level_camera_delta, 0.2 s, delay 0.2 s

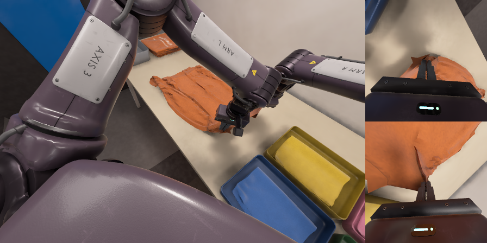R 388 478 446, 22 92 34, 10 -37 93, 2. L 172 478 299, -8 99 11, -96 -10 26, 2. Base. Head 25 55. Camera 598, 0 82 57, 100 0 0

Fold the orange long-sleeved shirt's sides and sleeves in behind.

R500500500500500500498 L500500500500500500499 B500499500 E500500
